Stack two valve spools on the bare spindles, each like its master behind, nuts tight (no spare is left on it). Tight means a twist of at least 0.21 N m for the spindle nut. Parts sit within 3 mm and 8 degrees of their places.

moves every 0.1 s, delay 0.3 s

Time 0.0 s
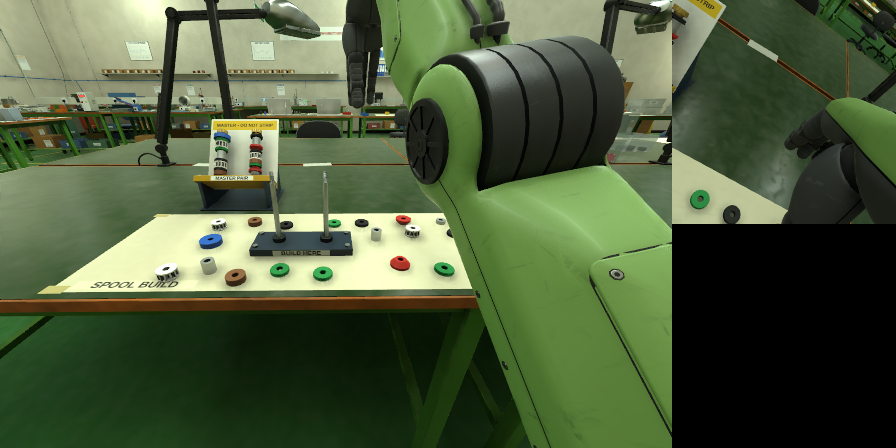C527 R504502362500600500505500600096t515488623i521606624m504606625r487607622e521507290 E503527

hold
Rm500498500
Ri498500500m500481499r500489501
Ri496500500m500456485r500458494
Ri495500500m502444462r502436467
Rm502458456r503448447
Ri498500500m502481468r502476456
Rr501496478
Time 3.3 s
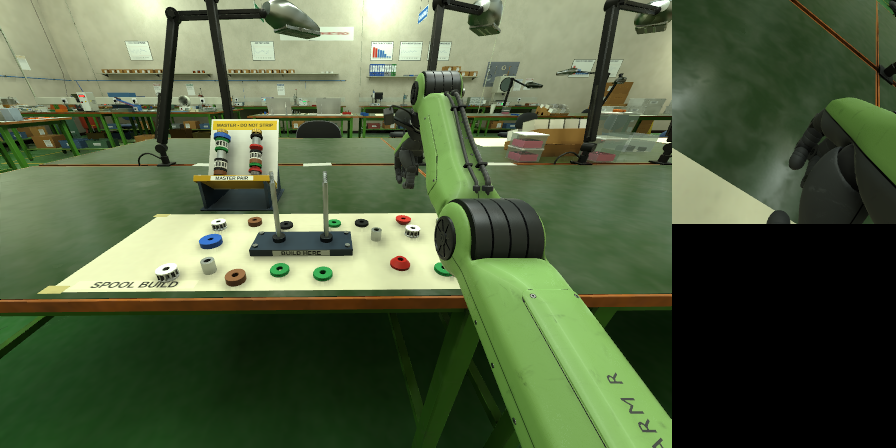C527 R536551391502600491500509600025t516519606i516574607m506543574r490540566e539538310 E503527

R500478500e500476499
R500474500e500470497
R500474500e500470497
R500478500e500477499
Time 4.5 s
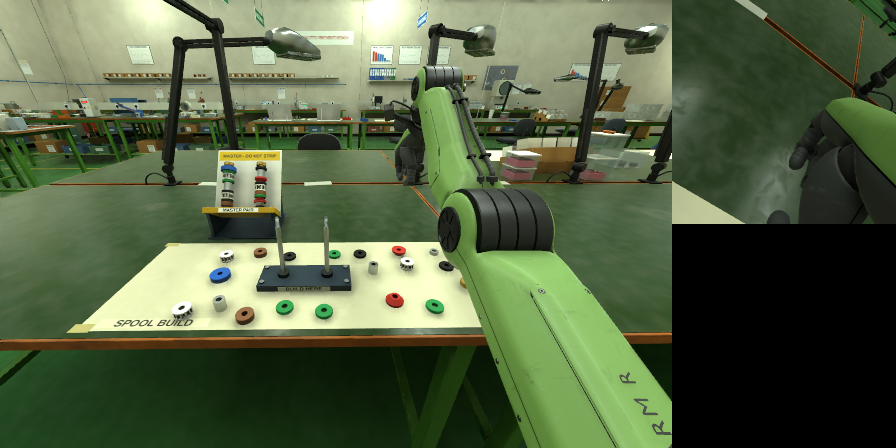C527 R536549391502600491500509600025t516519606i516574607m506543574r490540566e539536309 E503527

R499482500e500480500
R500483500e500483500
R500482500e500482500
R500484500e500484501
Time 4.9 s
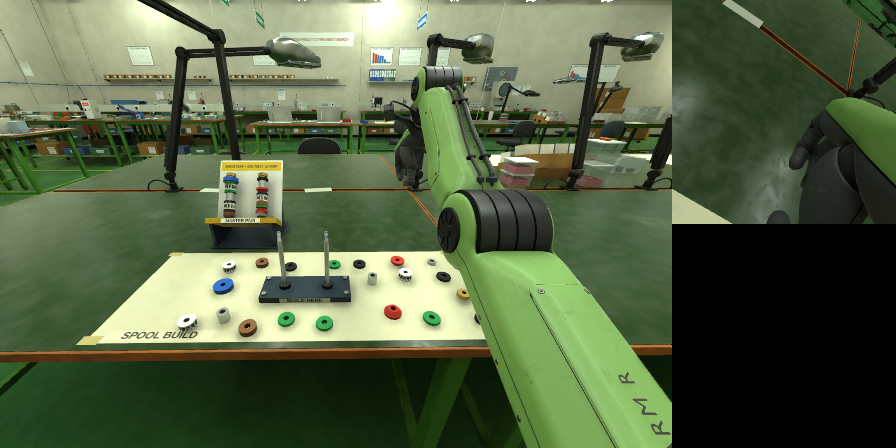C527 R536549391502600491500509600025t516519606i516574607m506543574r490540566e539535309 E503527

R500483500e500483500
R500484500e500485501
R500481500e500481500
R500482500e500482500
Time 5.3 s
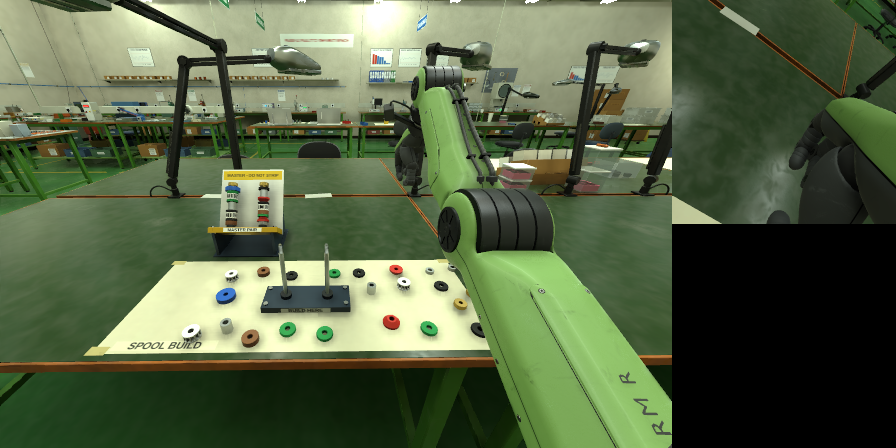C527 R536549391502600491500509600025t516519606i516574607m506543574r490540566e539536309 E503527

R500482500e500483501
R500481500e500481500
R500480500e500480500
R500481500e500481500
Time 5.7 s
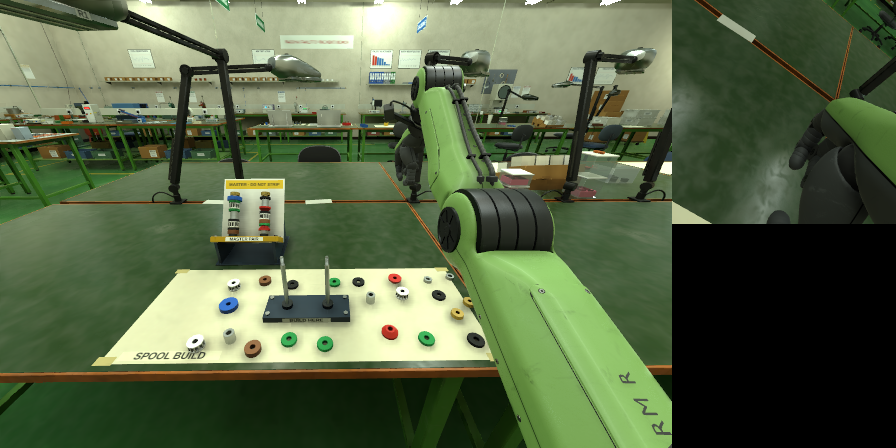C527 R536549391502600491500509600025t516519606i516574607m506543574r490540566e539536309 E503527

R500482500e500482501
R500482500e500482500
R500482500e500482500
R500482500e500484501
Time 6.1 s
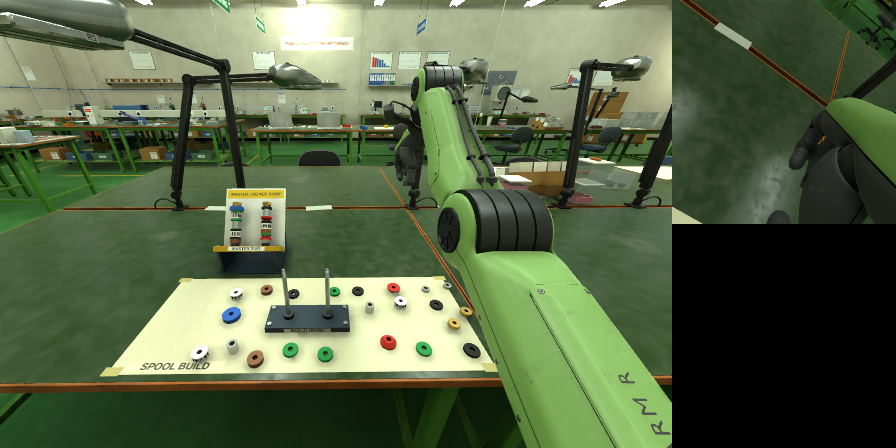C527 R536549391502600491500509600025t516519606i516574607m506543574r490540566e539536309 E503527

R500485500e500491503
R500491500e500495504
R500496500e500497503
hold
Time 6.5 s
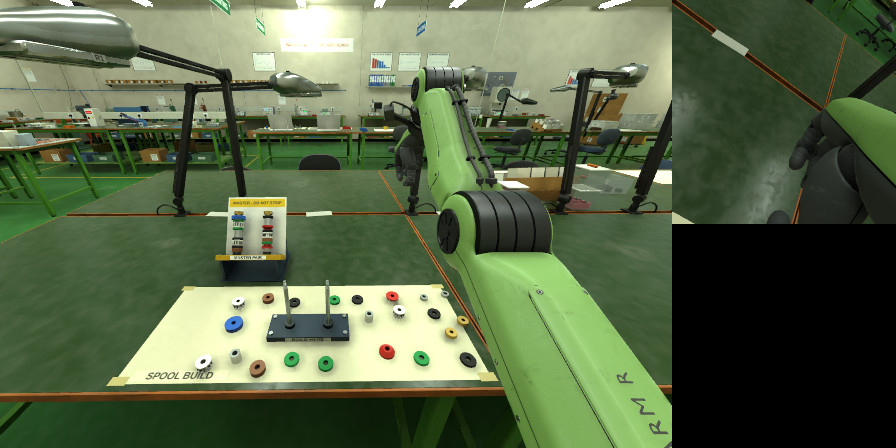C527 R536550391502600491500509600025t516519606i516574607m506543574r490540566e539537310 E503527

hold
hold
R510511503501504502500
R522525505503508503500
R530537503504511504500
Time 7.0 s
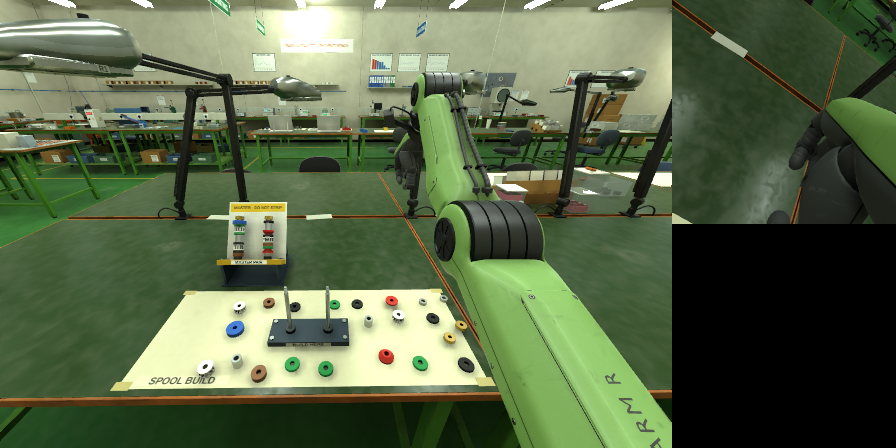C527 R536551391502600491500509600025t516519606i516574607m506543574r490540566e539539310 E503527

R532541497504512504500
R531541491505513503500
R529540487505512502500
R528541481504511501500
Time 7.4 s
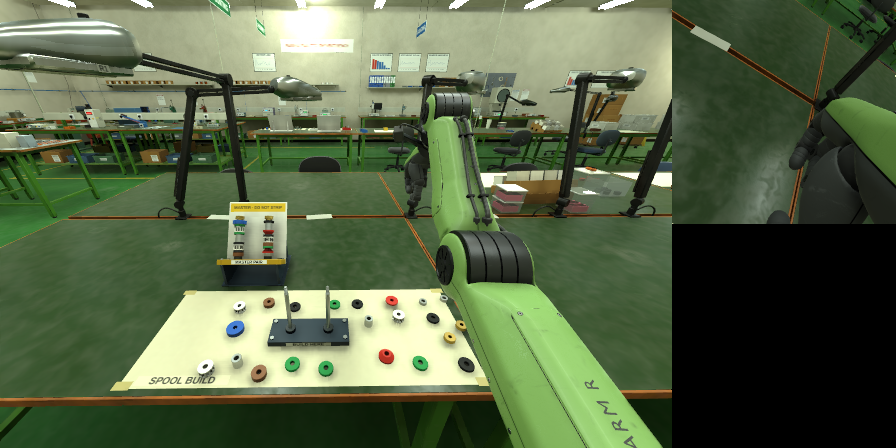C527 R546563392496600496512505599025t516519606i516574607m506543574r490540566e545561313 E503527

R526541474504511500500
R523539468505510499500
R520536464505509499500
R516532459504508498500
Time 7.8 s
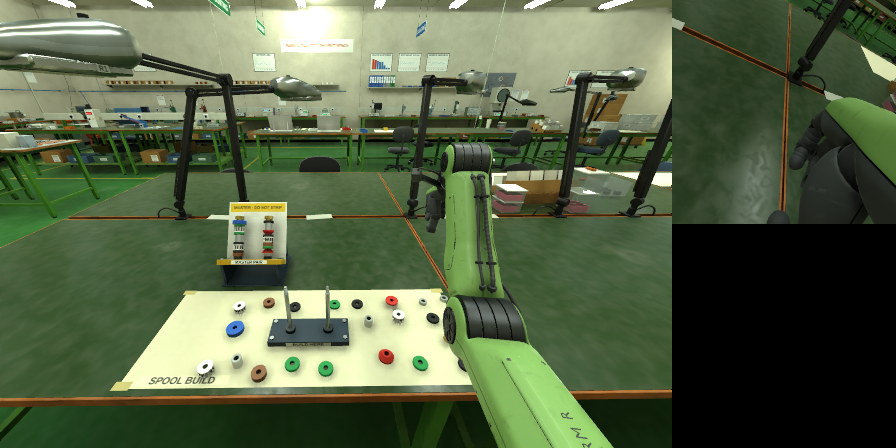C527 R558581386494600504530498595025t516519606i516574607m506543574r490540566e552588308 E503527

R512528456504507498500
R507523459503506498500
R504517465502504498500
R502509480
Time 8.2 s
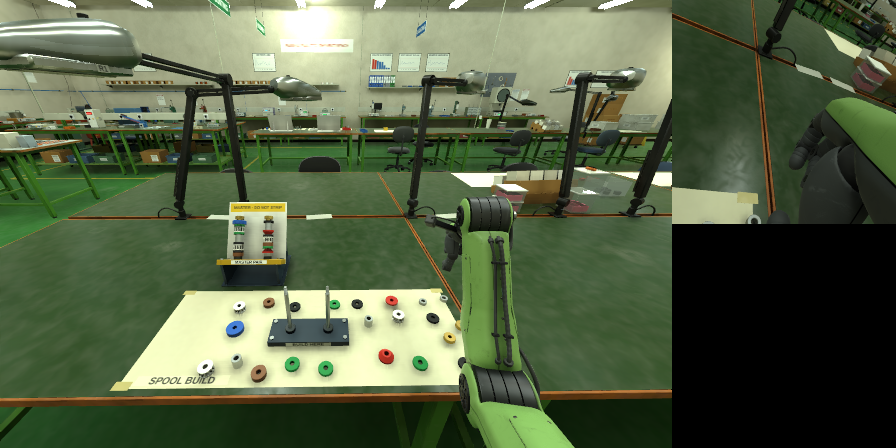C527 R565595372497599512542490590025t516519606i516574607m506543574r490540566e558606298 E503527

hold
R500500500500500500500
hold
hold
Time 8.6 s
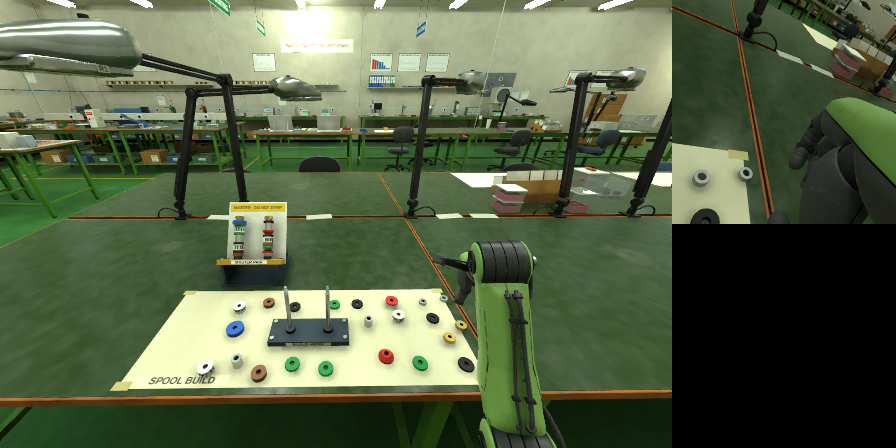C527 R568602358501599517547485587025t516519606i516574607m506543574r490540566e562619287 E503527

R500499501
R499496501e499496501
R499490500e500490501
R500484500e500484500
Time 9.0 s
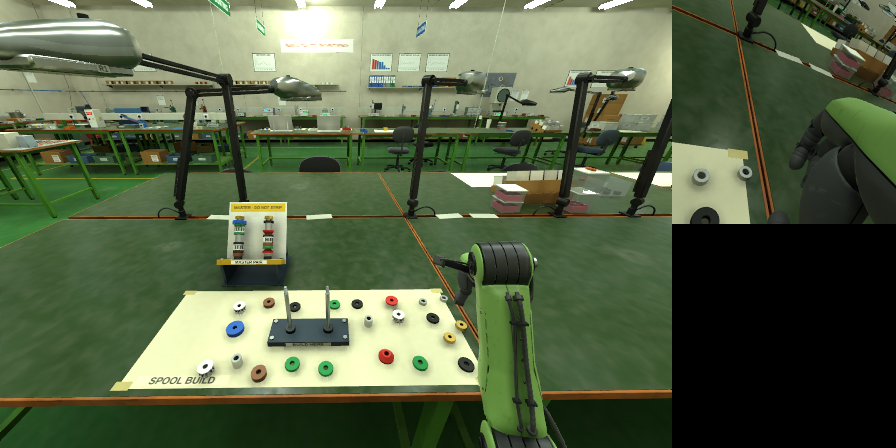C527 R568603358501599517547485587025t516519606i516574607m506543574r490540566e562619287 E503527

R500479500e500479501
R500474500e500476503
R500475500e500476503
R500478500e500479501
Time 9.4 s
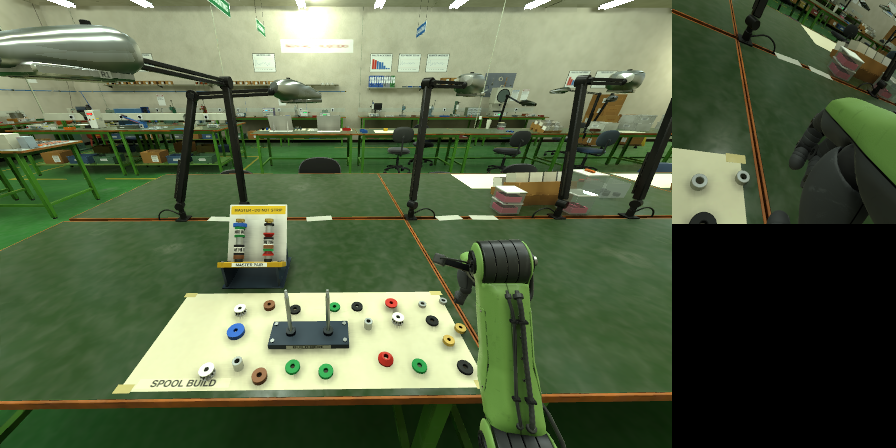C527 R568602358501599517547485587025t516519606i516574607m506543574r490540566e562617287 E503527

R500480500e500480500
R500480500e500480500
R500481500e500481499
R500481500e500481499
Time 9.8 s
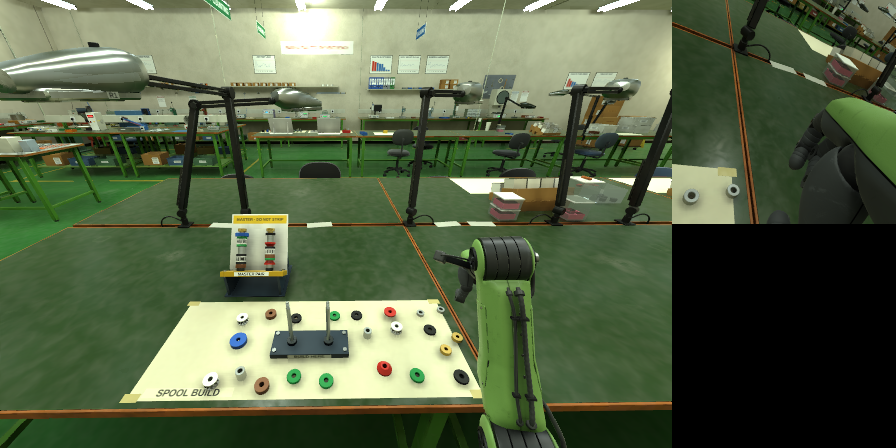C527 R568601358501599517547485587025t516519606i516574607m506543574r490540566e562617288 E503527

R500479500e500479500
R499478500e500478501
R499479500e500479500
R500480499e500480500
